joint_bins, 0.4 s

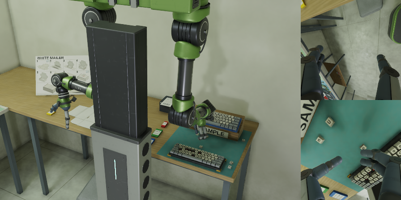R joints 2 -11 87 37 -52 116, 413 -181 854, -1 0 -100, -70 -71 1, 39, tips 0 -28 129, 12 29 132, -12 28 131. L joints 91 -14 112 -13 -115 -18, 46 524 976, -4 36 -93, -27 -90 -33, 126, tips 0 75 145, 12 -74 147, -12 -74 147. Torso joints 833. Base. Camera -1126 -686 1933, 78 42 -47, 47 -88 0

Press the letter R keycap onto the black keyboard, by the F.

128 128 128 128 128 128 72 128 130 129 128 123 125 128 126 128 128 128 128 128 128 128 255 128 128 128 128 128 128 128 128 128 128 128 128 128
